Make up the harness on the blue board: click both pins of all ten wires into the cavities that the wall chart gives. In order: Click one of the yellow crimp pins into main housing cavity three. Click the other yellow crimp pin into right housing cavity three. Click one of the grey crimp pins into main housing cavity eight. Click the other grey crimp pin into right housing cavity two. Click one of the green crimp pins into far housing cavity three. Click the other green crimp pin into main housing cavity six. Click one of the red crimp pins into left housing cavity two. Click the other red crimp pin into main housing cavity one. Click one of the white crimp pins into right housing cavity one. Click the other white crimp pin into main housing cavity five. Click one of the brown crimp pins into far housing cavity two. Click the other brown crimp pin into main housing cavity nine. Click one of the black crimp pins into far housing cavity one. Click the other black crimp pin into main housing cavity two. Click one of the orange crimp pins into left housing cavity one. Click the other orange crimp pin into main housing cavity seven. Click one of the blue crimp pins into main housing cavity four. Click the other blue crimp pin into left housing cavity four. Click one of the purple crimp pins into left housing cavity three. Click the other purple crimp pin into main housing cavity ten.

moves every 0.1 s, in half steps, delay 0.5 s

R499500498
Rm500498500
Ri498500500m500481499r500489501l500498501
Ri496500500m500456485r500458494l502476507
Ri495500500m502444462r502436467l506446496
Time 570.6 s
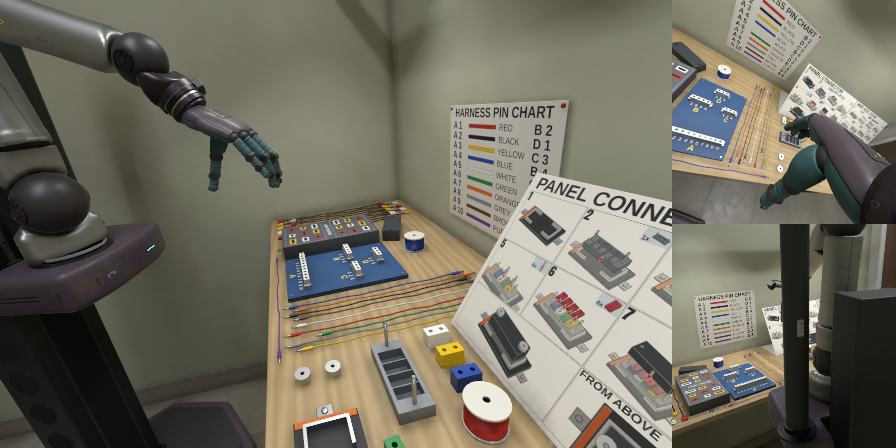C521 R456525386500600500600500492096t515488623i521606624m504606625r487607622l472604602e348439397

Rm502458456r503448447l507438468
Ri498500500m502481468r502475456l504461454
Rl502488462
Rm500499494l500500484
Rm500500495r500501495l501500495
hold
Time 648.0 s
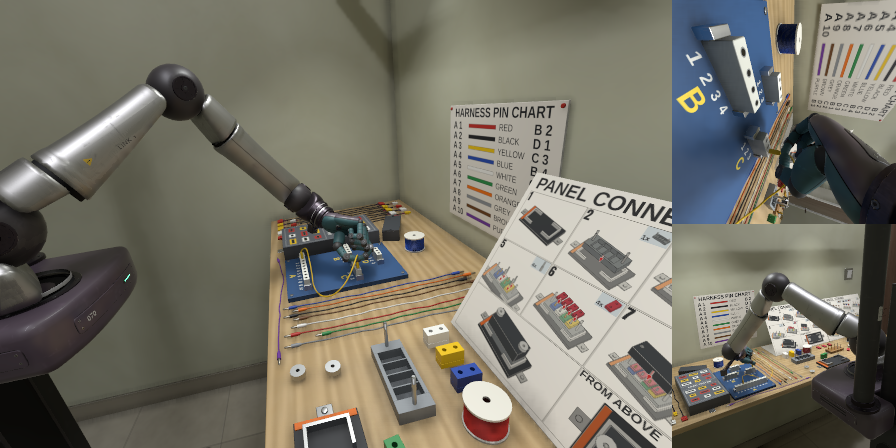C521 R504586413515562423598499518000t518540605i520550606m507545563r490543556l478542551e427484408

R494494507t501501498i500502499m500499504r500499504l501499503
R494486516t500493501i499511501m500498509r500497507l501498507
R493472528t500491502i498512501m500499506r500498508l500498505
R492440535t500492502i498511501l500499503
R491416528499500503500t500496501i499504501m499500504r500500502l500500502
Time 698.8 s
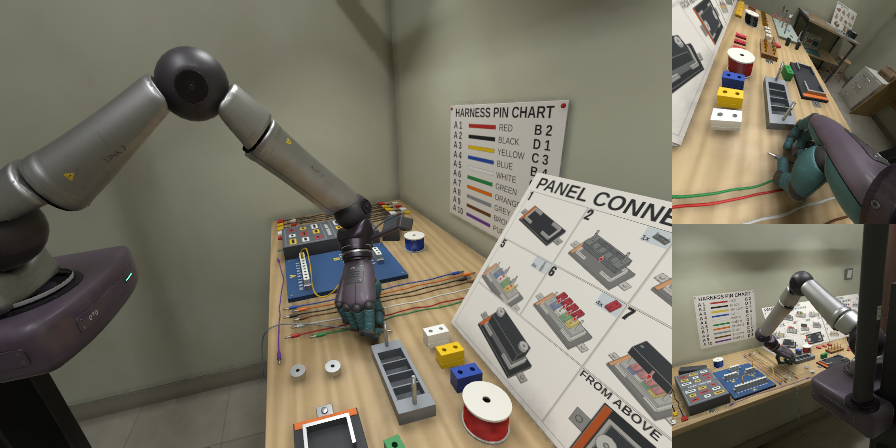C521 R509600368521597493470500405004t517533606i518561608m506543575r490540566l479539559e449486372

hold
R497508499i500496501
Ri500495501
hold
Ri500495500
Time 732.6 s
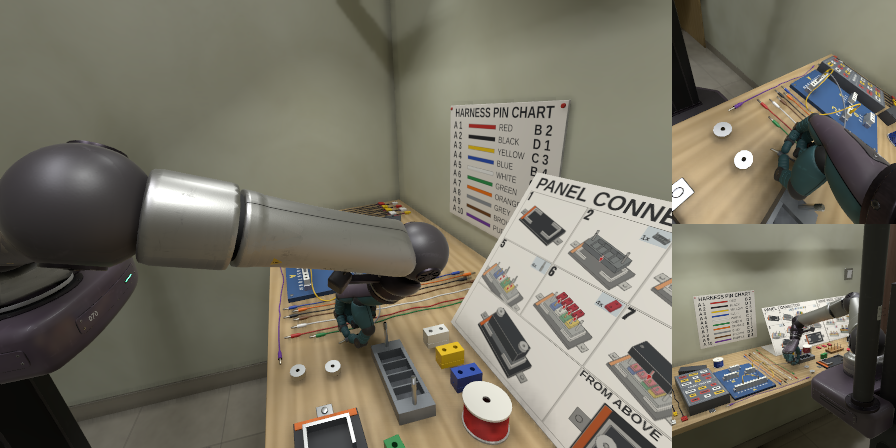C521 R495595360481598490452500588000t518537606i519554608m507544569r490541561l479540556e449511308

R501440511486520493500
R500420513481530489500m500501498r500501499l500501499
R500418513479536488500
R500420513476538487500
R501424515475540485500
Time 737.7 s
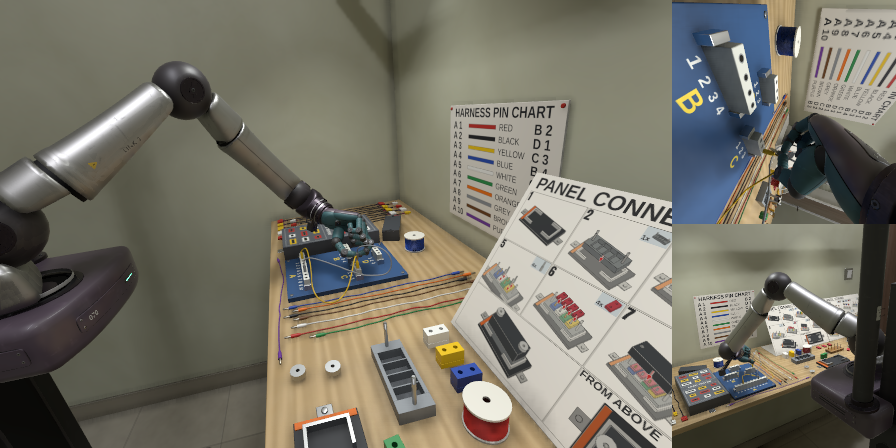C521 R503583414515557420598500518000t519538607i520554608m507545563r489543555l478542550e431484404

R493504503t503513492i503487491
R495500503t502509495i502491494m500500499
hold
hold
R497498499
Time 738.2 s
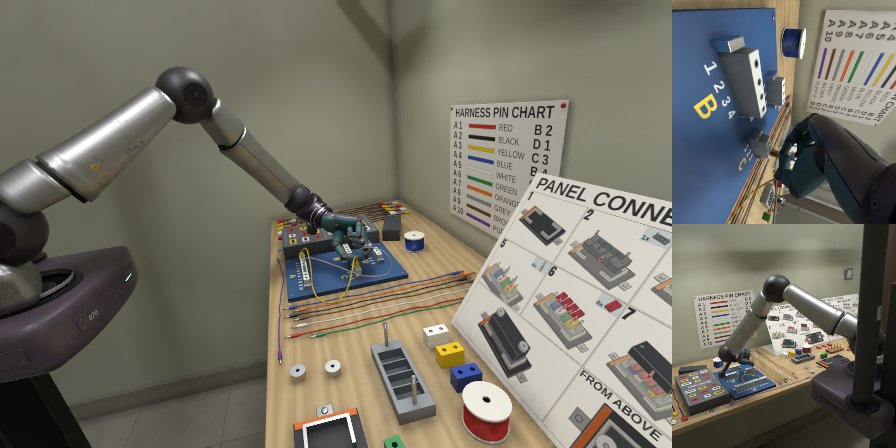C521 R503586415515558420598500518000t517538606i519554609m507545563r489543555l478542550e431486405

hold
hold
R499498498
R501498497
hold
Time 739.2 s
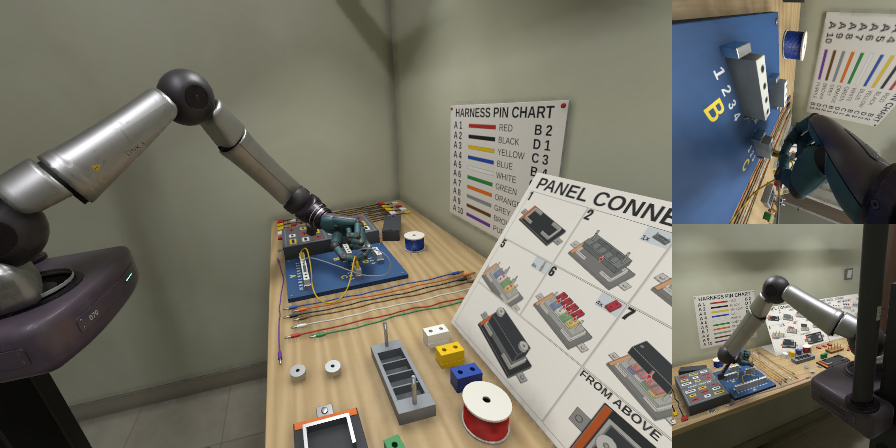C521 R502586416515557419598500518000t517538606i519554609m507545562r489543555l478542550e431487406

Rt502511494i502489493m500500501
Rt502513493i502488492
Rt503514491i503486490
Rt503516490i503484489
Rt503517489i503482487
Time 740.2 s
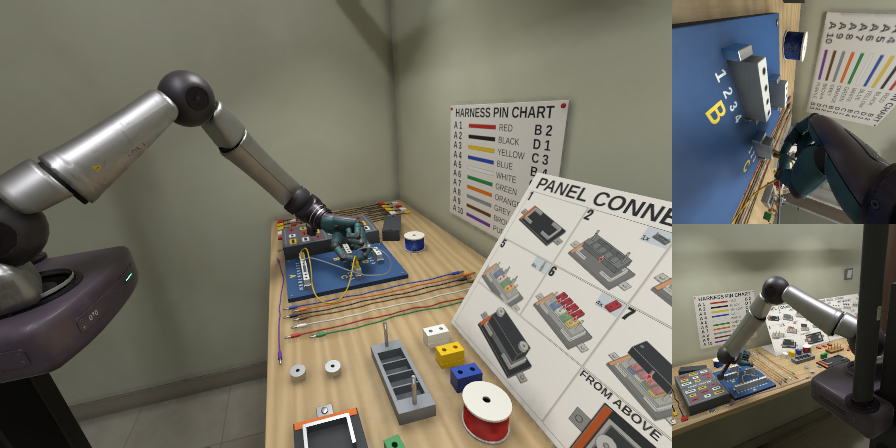C521 R502587416515557419598500518000t516539606i519554609m507545563r489543555l478542550e431487406

R498498505
R496498506
R494500507
R494502510
R492504511
R492504511
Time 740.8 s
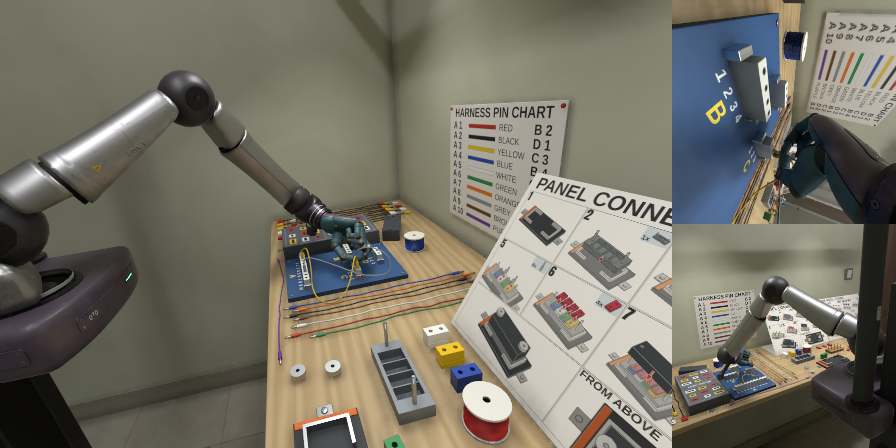C521 R502587416515557419598500518000t516539607i519554609m507545563r489543555l478542550e431487406

R490506511
R490506507
R488508503
R492508502
R494510501
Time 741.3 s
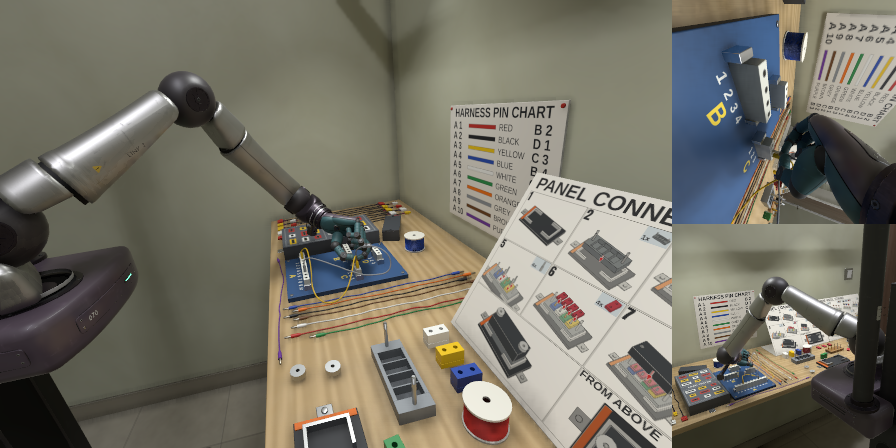C521 R502587416515557419598500518000t516539606i519554609m507545563r489543555l478542550e431488406

R496510502
R497510504
R495508504
R494508505
hold
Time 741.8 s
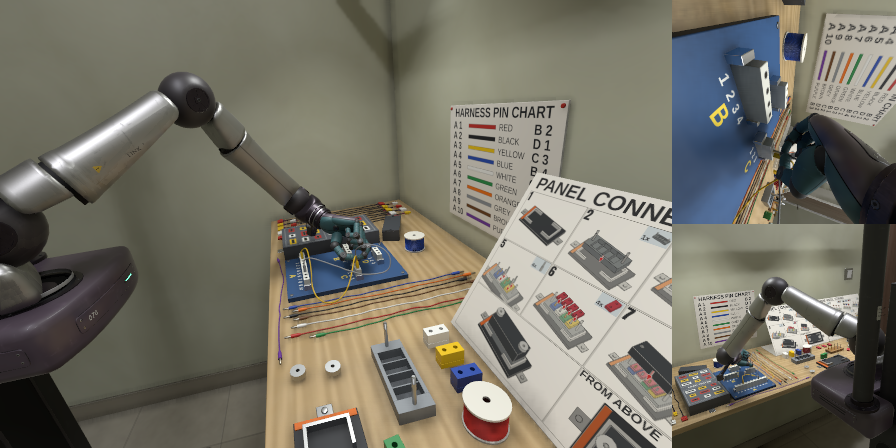C521 R502587417515557419598499518000t516539606i518555609m507545563r489543555l478542550e431488407

hold
hold
R495504504
R497500504
hold
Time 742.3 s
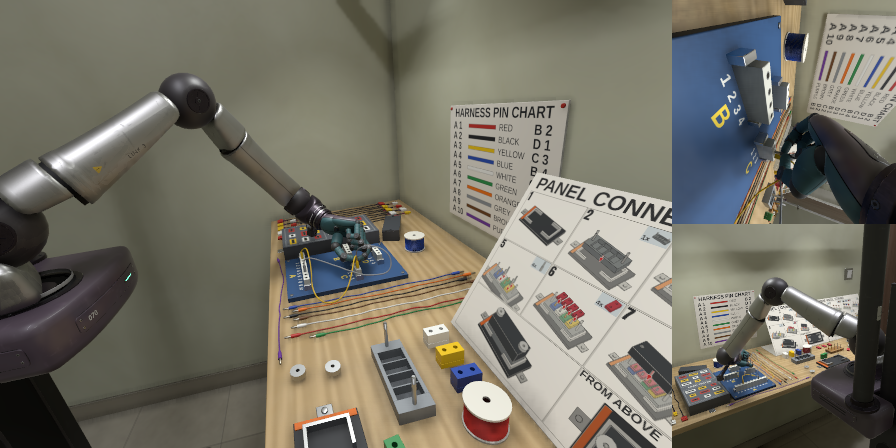C521 R502587417515557419598499518000t515539606i519555609m507545563r489543555l478542550e431488407

R498502505
hold
R496504506
hold
R495506503
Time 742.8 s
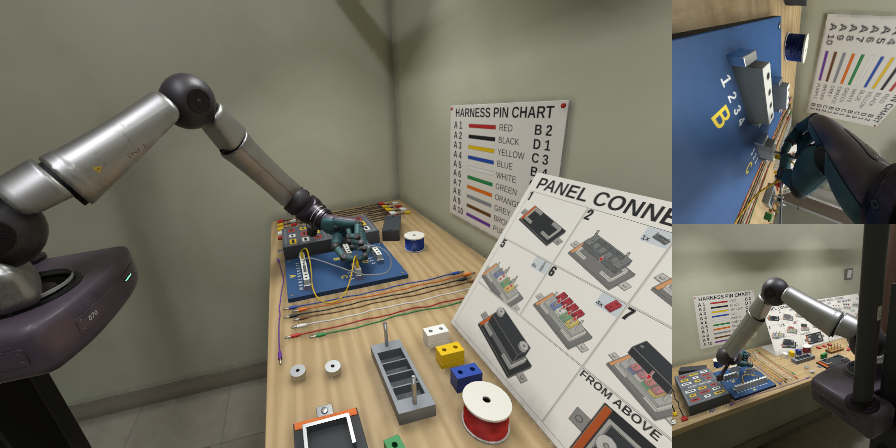C521 R502587417515557419598500518000t515539606i519555609m507545563r489543555l478542550e431488407

hold
R496506500
R496508502
hold
Rt506517489
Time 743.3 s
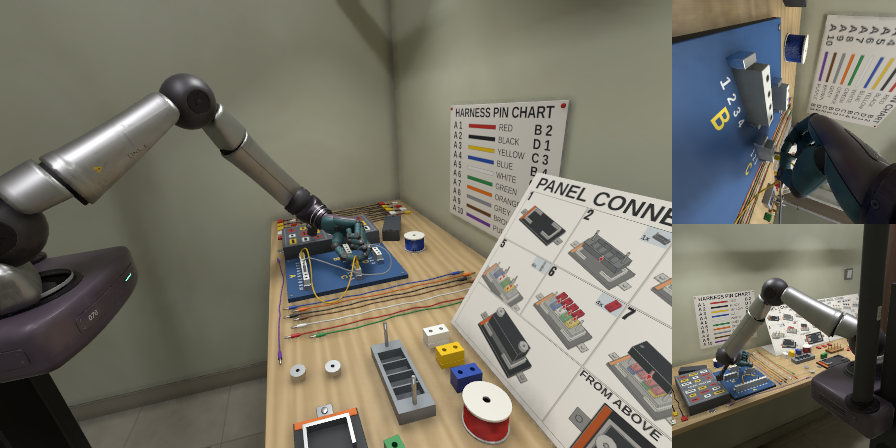C521 R503587417515557419598500518000t515539606i519555609m507545563r489543555l478542550e431488407

R495508503
hold
hold
hold
hold
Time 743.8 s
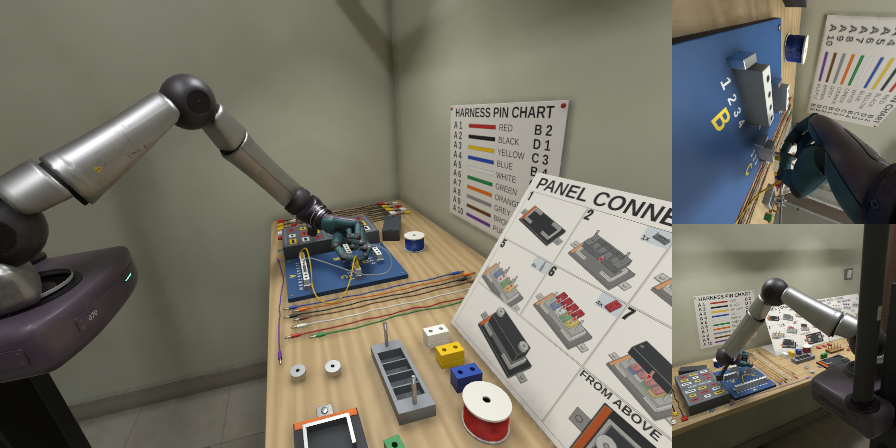C521 R503588417515557419598499518000t515539606i519555609m507545563r489543555l478542550e431489407

hold
R494502501
R493502499
R491502500
hold
R490504498
R493506499
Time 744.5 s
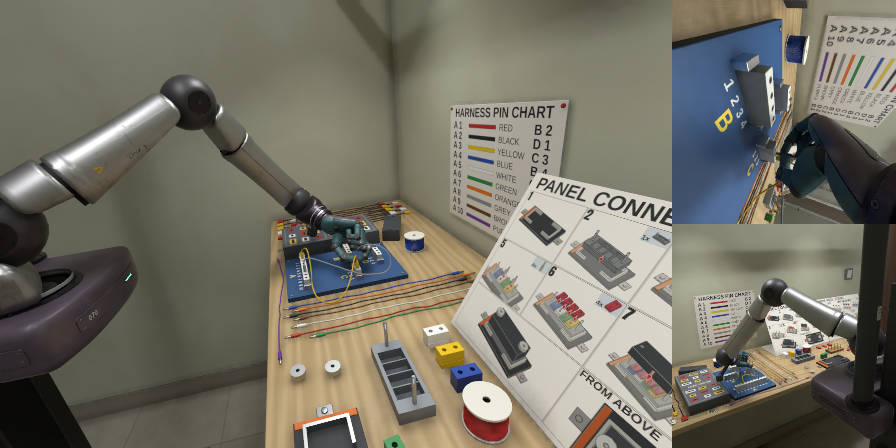C521 R502588418515557419598500518000t516539606i519555609m507545563r489543555l478542550e431489407

R494506501
hold
R494506501t505517489i505481484
hold
hold
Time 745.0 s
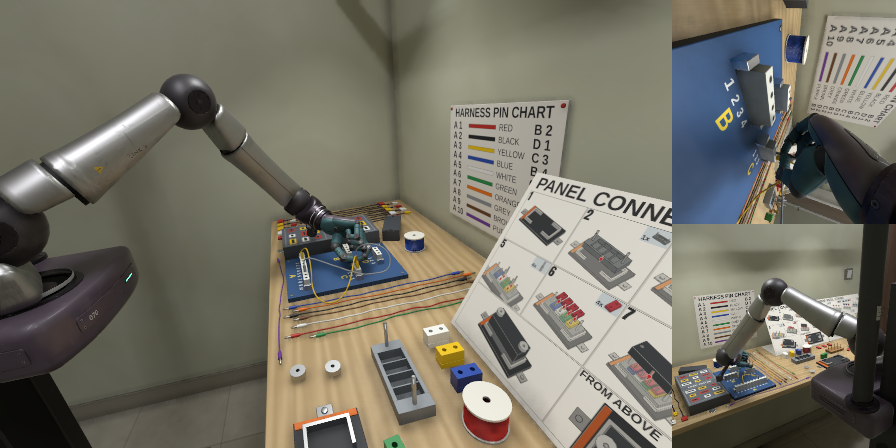C521 R502588417515557419598499518000t516539606i519555609m507545563r489543555l478542550e431488407

Rt503509495i503489493
R495500498t499500500i500499500
R498490496504500503500t500498500i500502500
R501478493505500502500t500495500i500504500
R506468488509500500500t500493501i499507499m500499503r500499502l500499501
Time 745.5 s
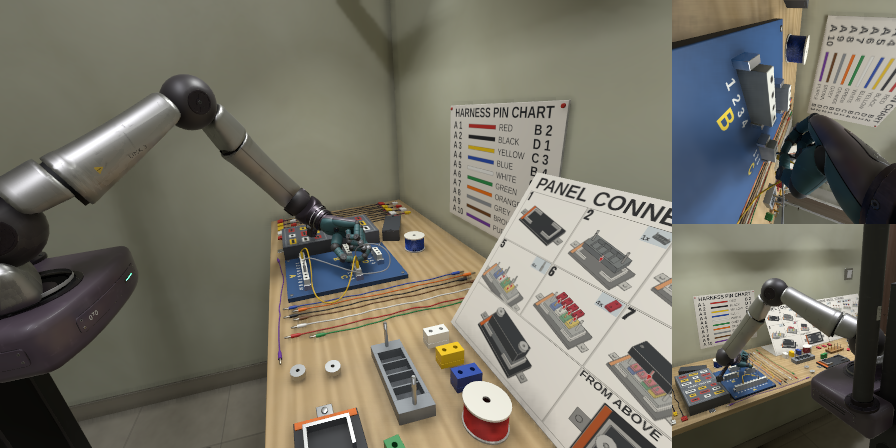C521 R502588417515557419598499518000t516539606i518555609m507545563r489543555l478542550e431489407

R507468488509500500500t500494500i499506499m500499506r501496504l501498505
R505478491507500501500t501498500i500503499r500499505l500498504
Ri500500499m500500506r500499503l501498506
R501494497m500500505r500500506l500500503
Rt501505500i501494500m500499505r500499506l501499505
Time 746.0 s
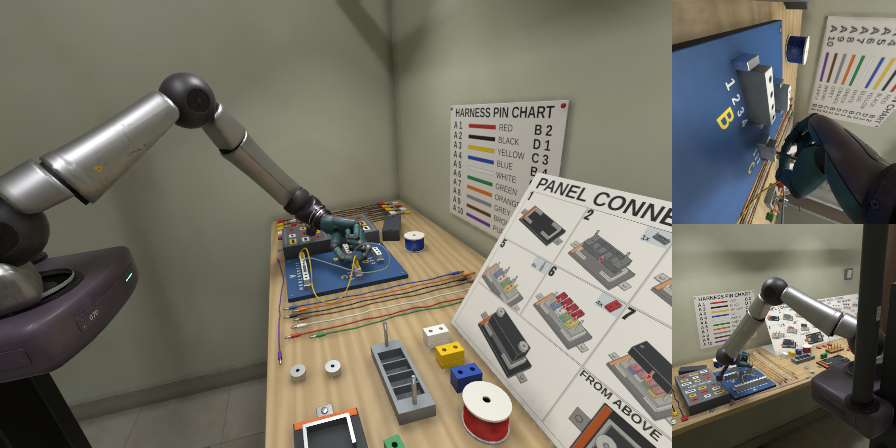C521 R502588418515558420598500518000t516538607i518556610m507545563r489543555l478542550e431487407

Ri501495500
R499500498t500504500i501495500
Ri501494500
Ri500495500
Rt500501499i500495499
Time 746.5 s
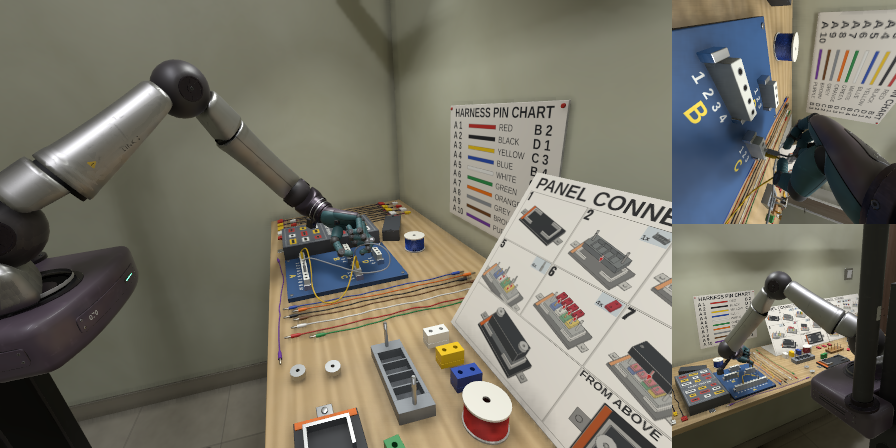C521 R503583416514562423598500518005t517532607i518562608m507544571r490541561l478540557e430483404

Rt500502500i500495499
Rt500504500i501495498
R498500496t500504500
R496506497t501504498i501496497l500500499
R496512497t502511493i503489492m500500498r500500497l500500498
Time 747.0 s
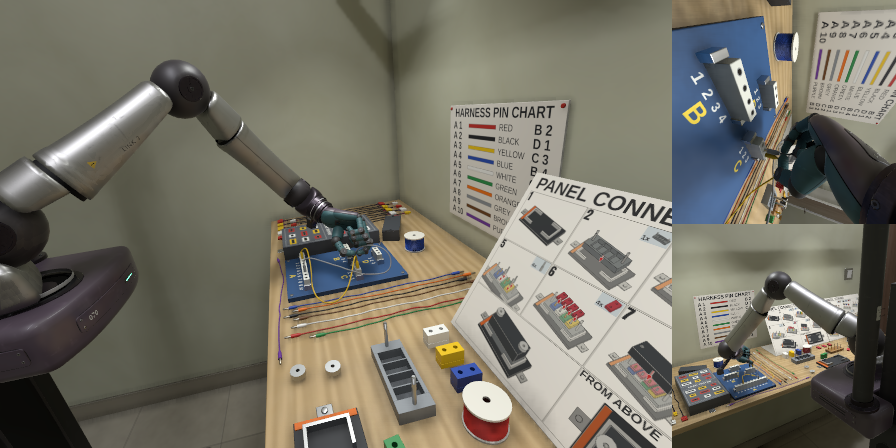C521 R503583416514562423598500518000t517537607i519553608m507543574r490540566l479539560e430483404

R495518498t503517488i504483487m500500497l501500497
R494520496t503517489m500500497r500500497
R492524497t503513492i503487491m500500497r500500497l501501497
R491526495t502509495i502490494m500500497r500500497
R489524496t502506498i501493497m500500497r500500497l500500498e507514501
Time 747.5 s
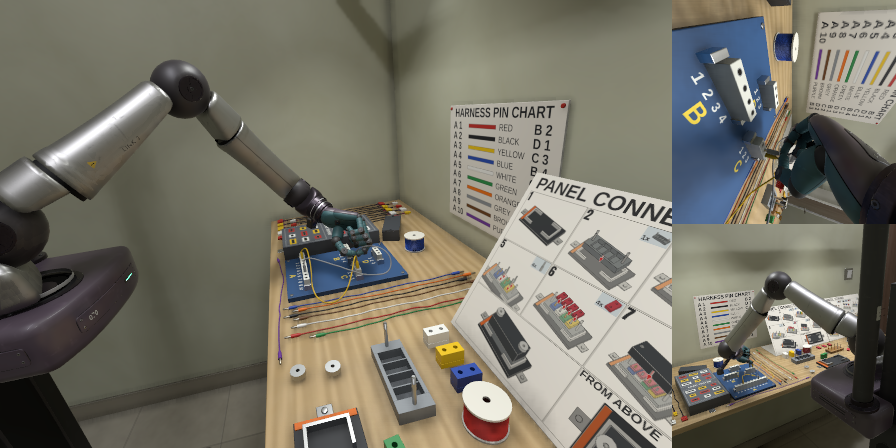C521 R503584416514562423598500518000t517538607i519552609m507543574r490540566l479539560e430483404

R489518496t502505498i501494497m500500497r500501498l500501498
R490516498t503506498i501493496l500501499
R491516500m500501500
R494516501t503507497i501492495r500501500
R496516502i501491495
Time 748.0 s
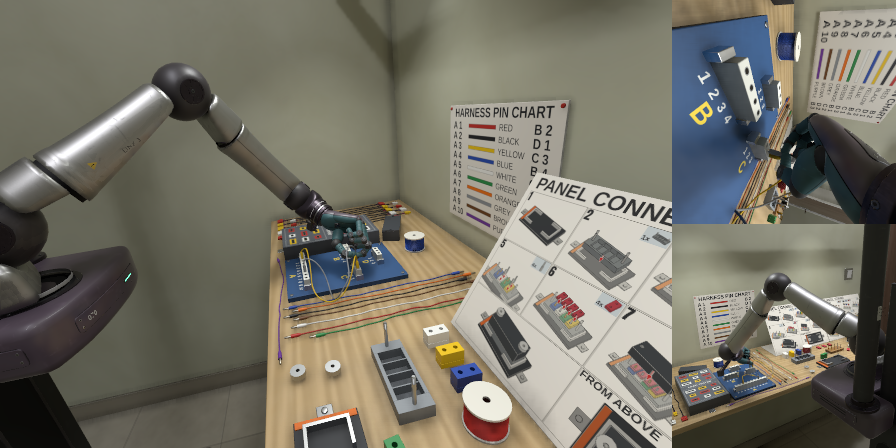C521 R503586416515562423598499518000t516541604i520549606m507543570r490540562l479540556e431485405

R498516501t503508496m500500499
R499514498t504509496i502490494
R499514498r500501499
Rt504510495i502489493l500500499
Rt504511495
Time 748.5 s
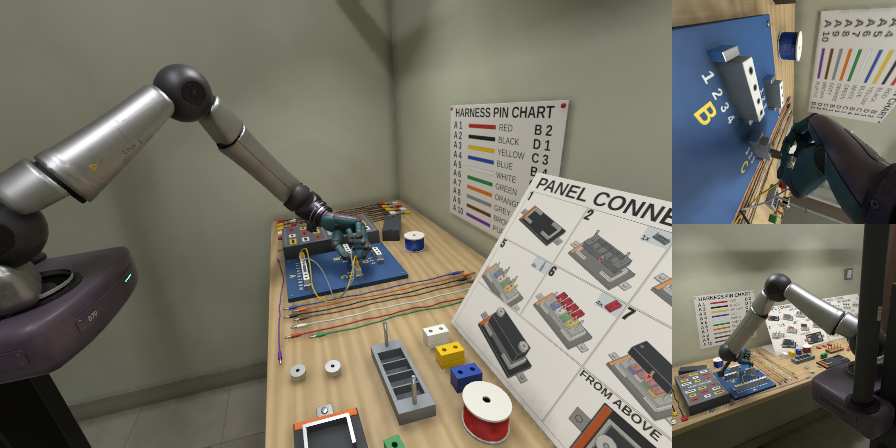C521 R503586416515562423598499518000t515541604i520550607m507544567r490541560l479541554e431485404

Rt504511494i502488492m500500499
Rt505512494r499500499
Rt505513493i503487491
R495510498m500500499l500500499
R495500498t505514492i503486490r500500499
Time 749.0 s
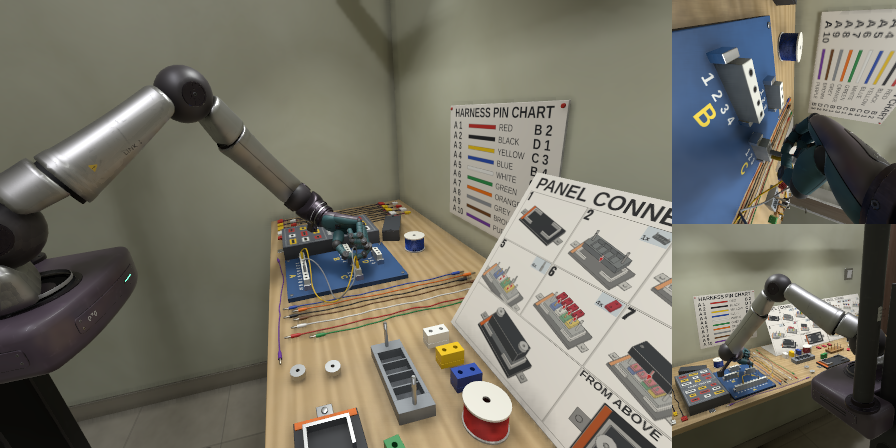C521 R503586416515562423598499518000t515541604i520549607m507544567r490542559l479541554e432485404

R494492501t505512494i503489492
R495490503t504504498i501498497m499500502r500500502l501500502
R493484512t503495501i499508500m499500504r500499504l501499506
R492476521t503491502i498512501m500498506l500499504
R492454530t502490502i498512501m500498505
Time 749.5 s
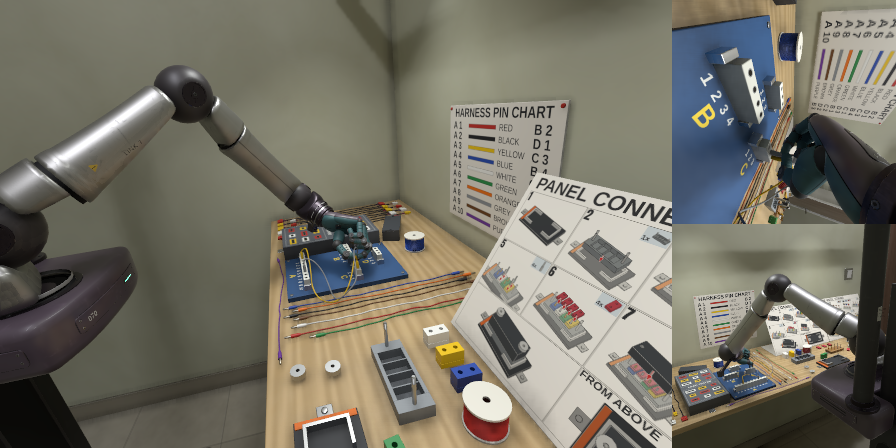C521 R503586416515562423598499518000t514541604i520549607m507544565r490542558l478541553e432485404

R492426535m500499504r500500502l500500502
R491414518502496508500t500490500i499510500
R487424491504490522500t498482504i497519503m500501502r500500502
R486444462506486535500t496482511i497524514r500500502l501500501
R485464445506482541500t496483513r500500502
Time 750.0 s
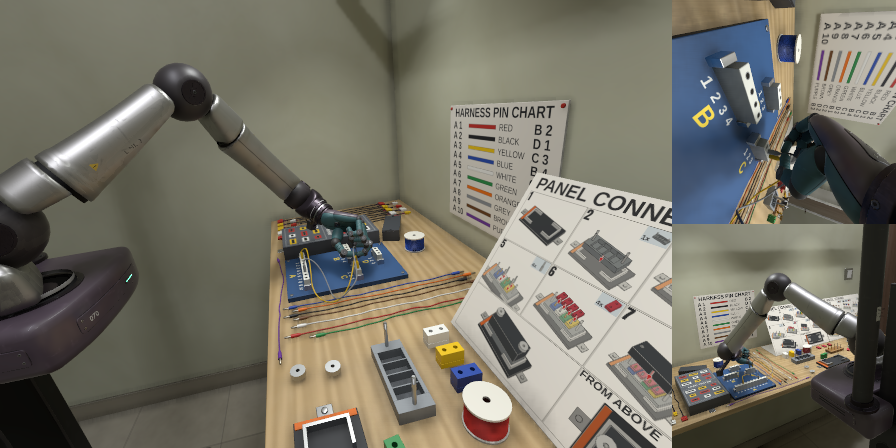C521 R503585417514562423598500518000t516539605i519553607m506544568r490541561l479540556e431484404

R482478440507478543500i500508508m500501501
R481486436507476543500t499495503r500499501e512450408
R480494434509476542500t499498501r500499501
R480500434511474541500t501499500
R480504434513474541500
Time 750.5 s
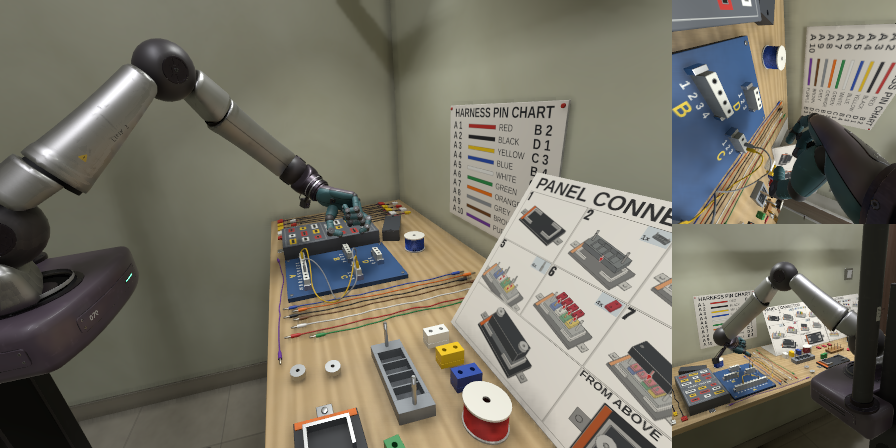C521 R501571420512564424597509523029t516517611i515579613m506543573r490541564l478540559e427474398

R480504434513472541500t502499500
R479506432514472540500
R480506434515470537500
R480506434517470536500
R480506434518468533500
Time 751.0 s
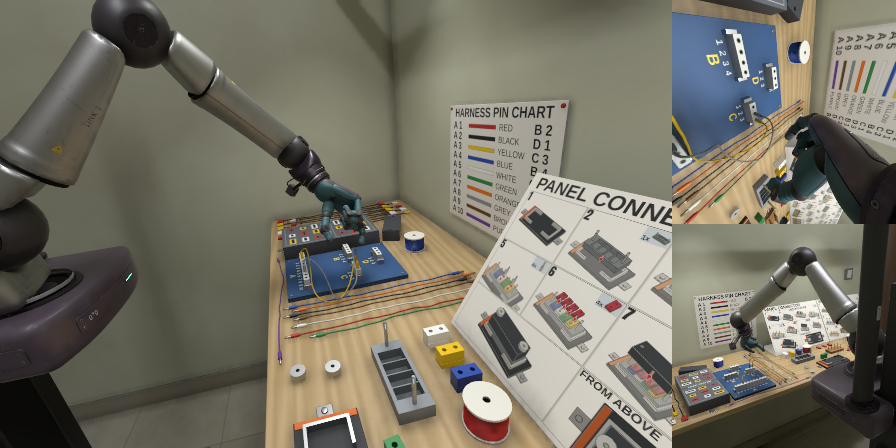C521 R497568407503570429585536539044t513507620i515587621m506544574r490540566l479540559e429463379

R479506432520468533500
R479506432520468533500
R480506434522468532500
R480508434524468531500e513532388
R478514435525466530500
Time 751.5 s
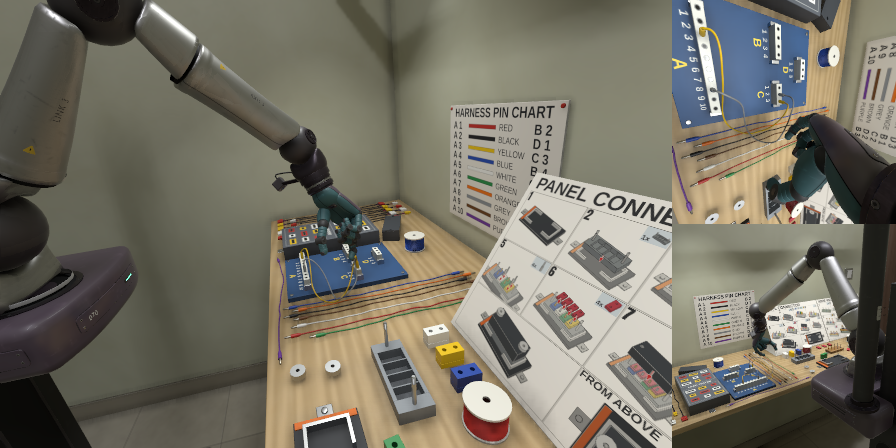C521 R493570395498576435565551557044t515506620i515587621m506544574r490540566l479540559e431459360

R479520437526466527500
R481526441527466525500
R482532444527468525500
R484540448529468524500
R485546454531468523500
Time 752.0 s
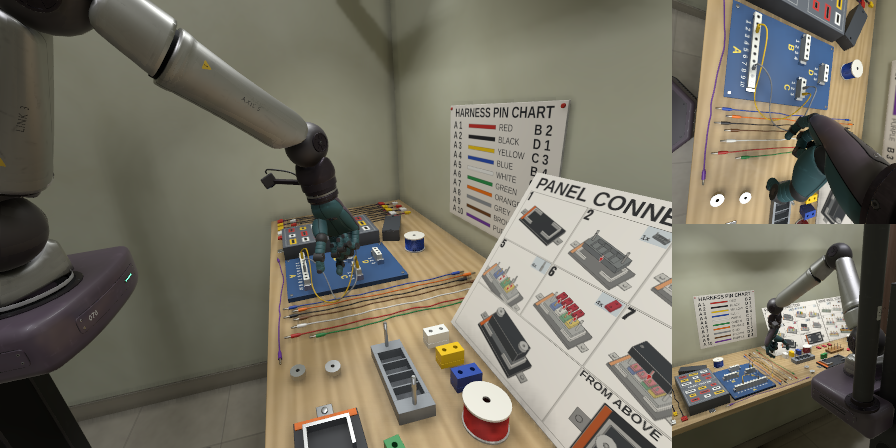C521 R489572381492584446534553578044t515506620i515587621m506544574r490540566l479540559e432461339

R485554459532468520500
R485562459531472519500
R488556466525478515500
R492536477
hold
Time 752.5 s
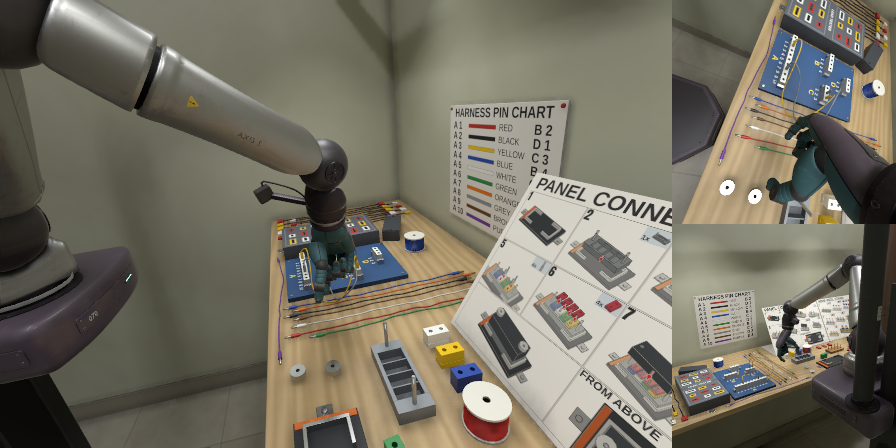C521 R485577371488590459507542590044t515506620i515587621m506544574r490540566l479540559e435473318

hold
hold
hold
hold
hold
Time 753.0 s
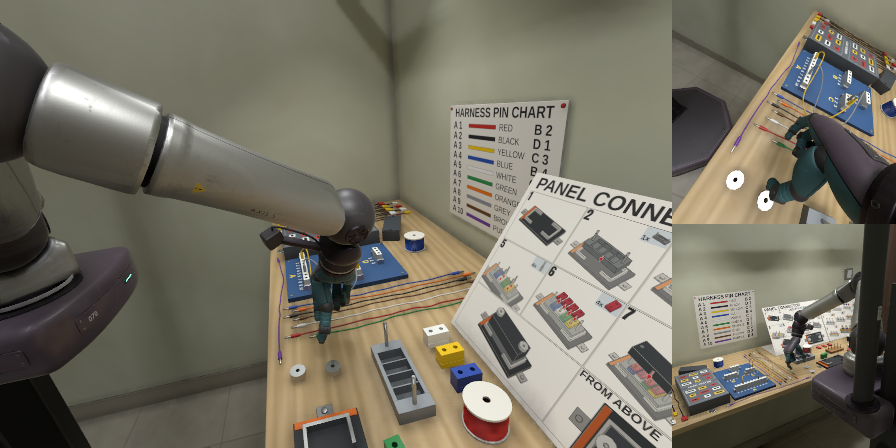C521 R482589363482595476483521596044t515506620i515587621m506544574r490540566l479540559e439489305

R499500503
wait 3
R497514499
R497528499500502500500
R497536499
R499532498500500500500t500501498i500499498
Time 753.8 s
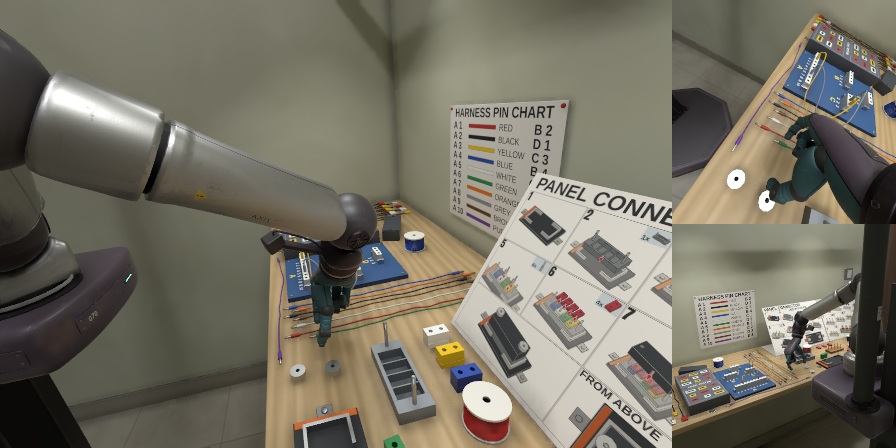C521 R482590362481595476482521596044t515506620i515587621m506544574r490540566l479540559e439490305

R502522495500490500500t500504499i500496500m500500499
R505514491500482500500t500502498i500497496m500499500
R506512490499474498500t500504498i500497500e514526502
R506514488499470498500t501511499i501489499m500500498r500501498l500500498e515528504
R506516488499468498500t501519496i501482497m500500497r500500497e517526508
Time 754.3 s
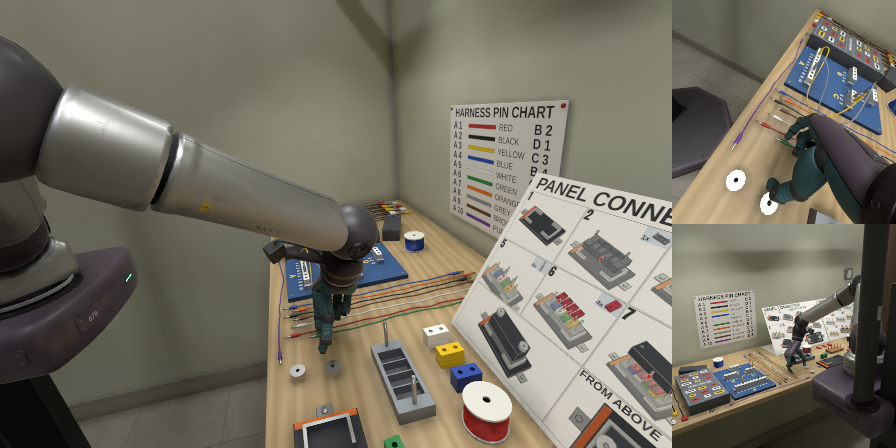C521 R482593362481595476483521596044t515506620i515587621m506544574r490540566l479540559e440492305

R505520487497472499500t501519496i502479496m500500497r500500497l501500497
R502520490498480501500t501516496i502483496m500500497r500500497
R498514496t501507497i501494498m500500497r500500497l501501498
R496510502t500487494i499515492m500500504r500500502l500499502
R495508504t500494494i499507494m500500505r500500504
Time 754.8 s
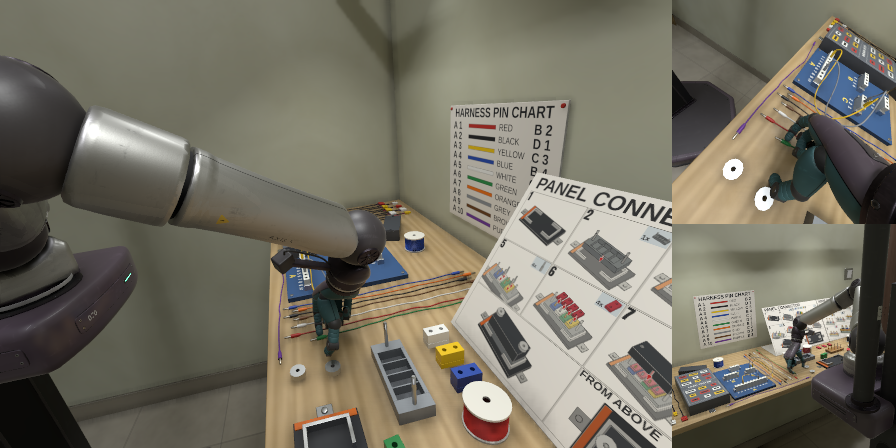C521 R483596362485596475469520593032t516515618i516581619m506543573r490540565l479540558e442496305

R496508506t500496494i499509493
R494504507t500500497i499505496l500500502
R496504506505500502500t500498498r500500501
R494504507511500504500t500500499i499500501
R496506506514500507500t501505498i500497502m500500499r500500499
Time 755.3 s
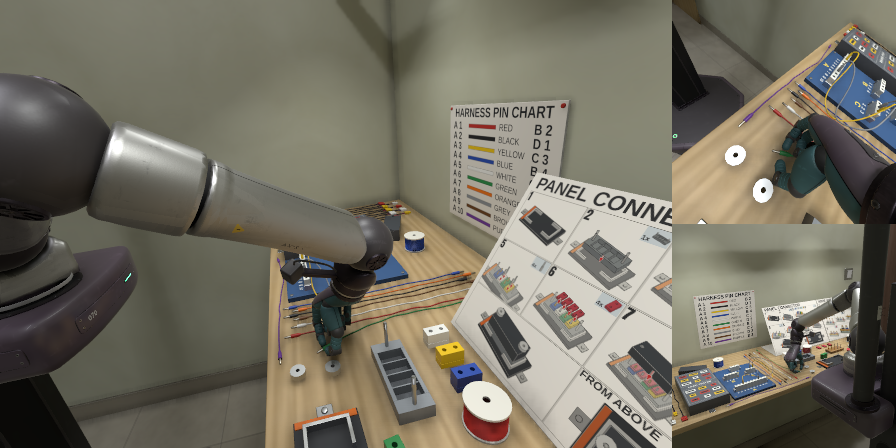C521 R484600360488595473459520589013t517526611i518566609m506543572r490540563l479539557e445499306

R496506506516500506500t501511497i501492501m500500497r500500497l500500498
R496506506516500506500t502515495i502488498l501500497
R496506506516500506500t501513495i502489497m500500497r500500497
R498504505515500508500t501510496i501490497m500500497r500500497l501501497
R496502506515500508500t501506499i501494499m500500497r500500497
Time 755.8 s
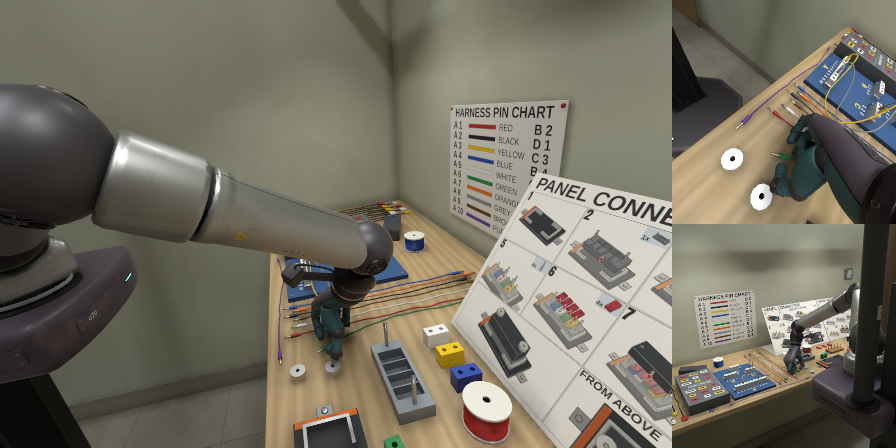C521 R483601361487596475459518589018t517524606i517572604m506543575r490540566l479539559e445501306

R497502508t501508497i501492498m500500497r500500497l500500498
R495502509t501508496m500500497r500500497l500500498
R494500512t501512494i502489496m500500497l500500498
R494502512t501513493i502488495m500500497r500501498l500501498
R494502512i502488495m500500497r500501498l500501498
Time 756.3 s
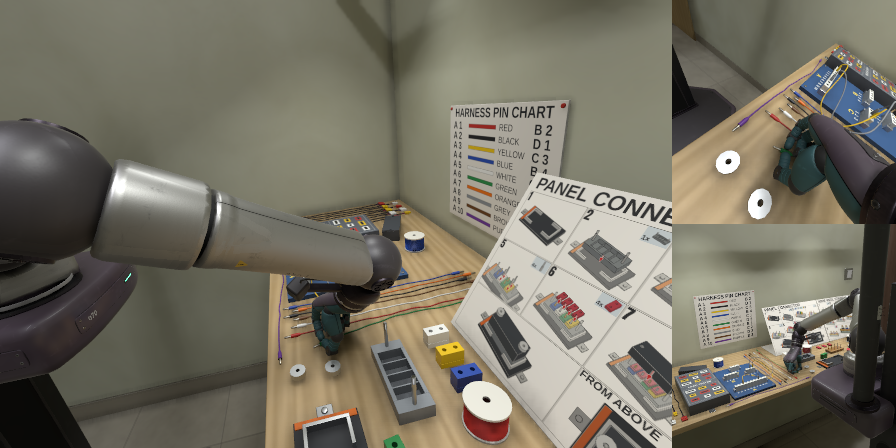C521 R483602363482597486458505591000t519539602i519560603m506543570r490540562l479539556e445507303

Rt501514492i502487494
Rt501515492m500501498r499501499l500501499
R496504506
hold
Ri502487493r500502499
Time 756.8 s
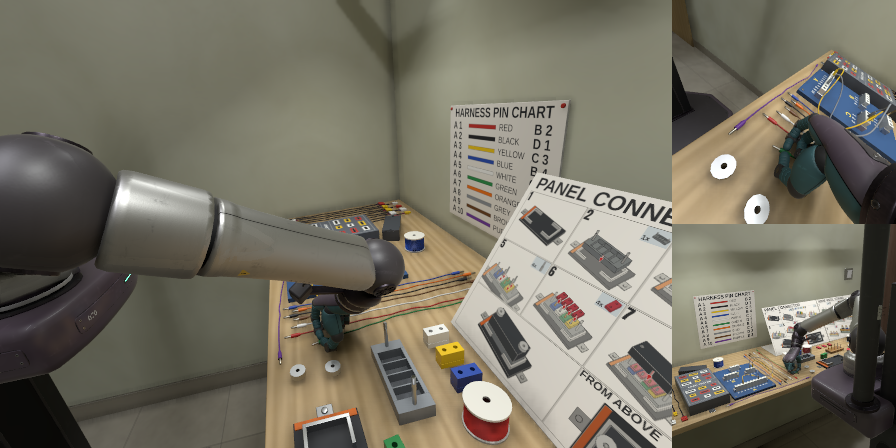C521 R482602365479597490458500591000t519540604i519558605m506544565r490540558l479540552e445509303

hold
R496504502
R496498500
R496490500
R496482500
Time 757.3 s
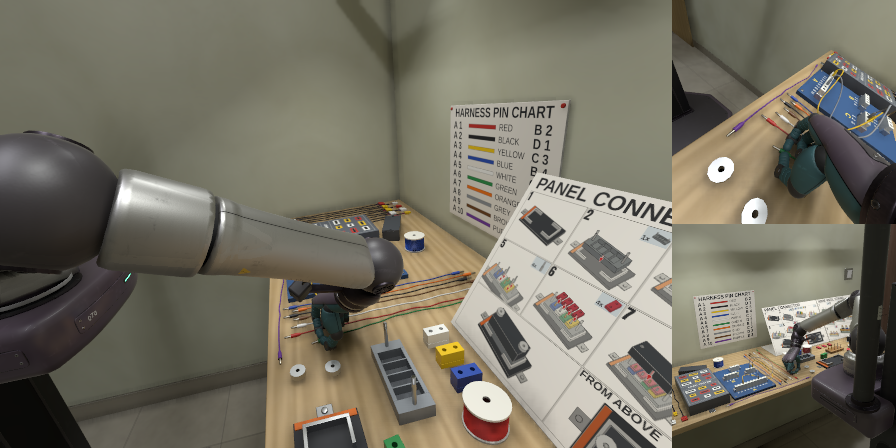C521 R482602366480597491458500591000t519540604i519557605m506544563r490541557l478541551e445509303

R498474501
R498468501t503516489i499486492m500501500
R498466501
R497474499
R497484499
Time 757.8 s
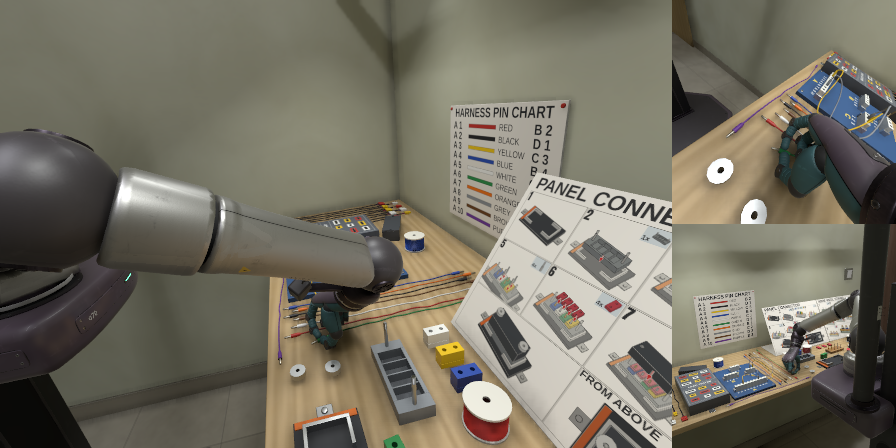C521 R482601366479597490458500591000t518541605i523557606m506544563r490543556l478541551e445508303

hold
hold
hold
R497454499495508498500
R496412495488518494500
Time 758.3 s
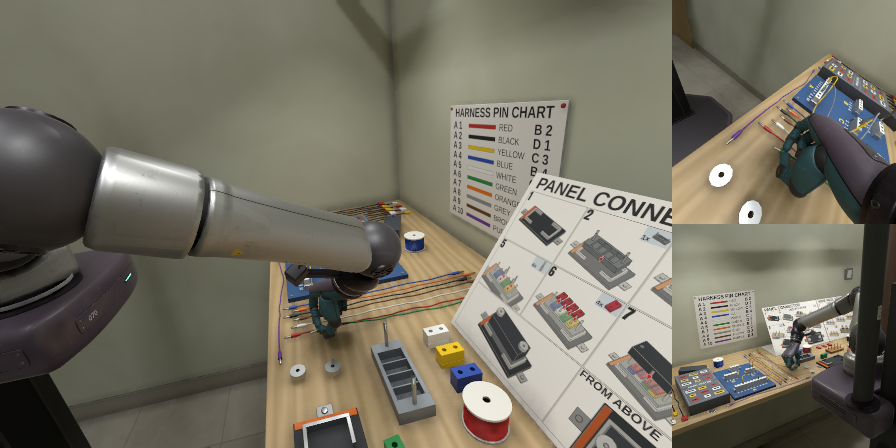C521 R482595366480597490458500591000t517541605i519557607m506545563r490543556l478541551e444504303

R491376486483528492500i503485490e445394491
R485368478480532490500e430382493
R481368474477536489500e420380498
R476368469477536489500
R469372468476538487500
R461376470475538485500
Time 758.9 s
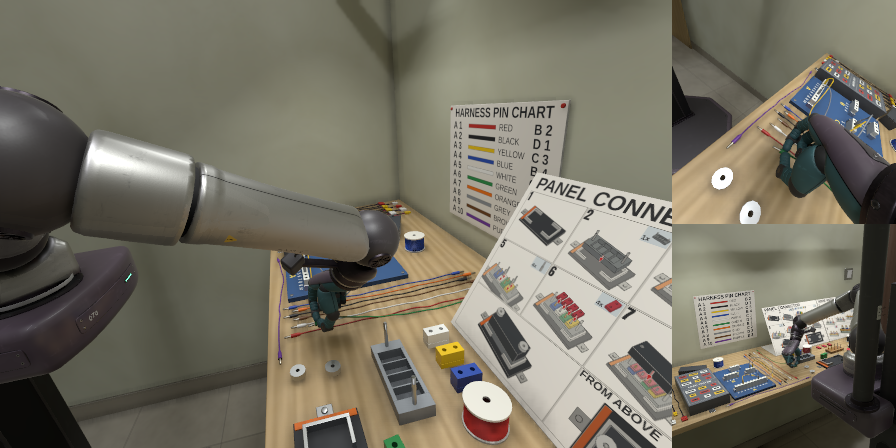C521 R482589366480597489462503592000t517541605i519557607m506545563r490543556l478541551e442499302

R449392482475538485500
R450416502474538483500
R478456537476536483500
R517490569475536481500
R547514590477536480500
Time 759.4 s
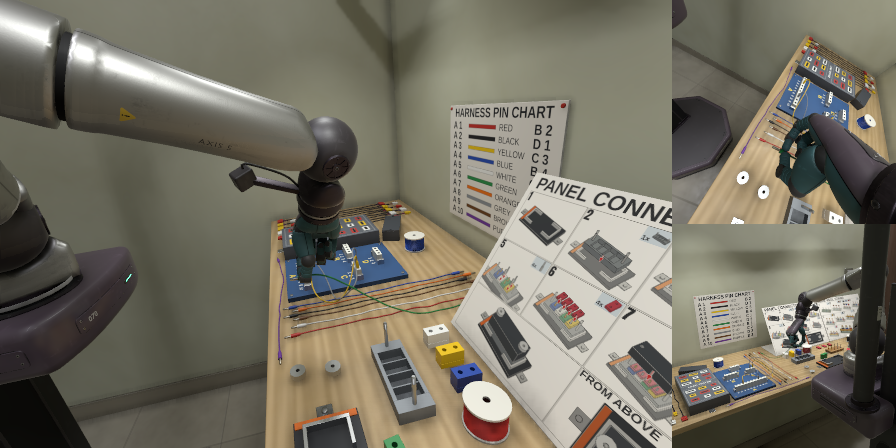C521 R479562360484596478486520597000t517541605i520557607m506545563r490543556l478541551e425474302

R561522595478536477500t502516489
R562524594479536475500
R562526593478534473500
R561524591478534473500
R561524591479532470500
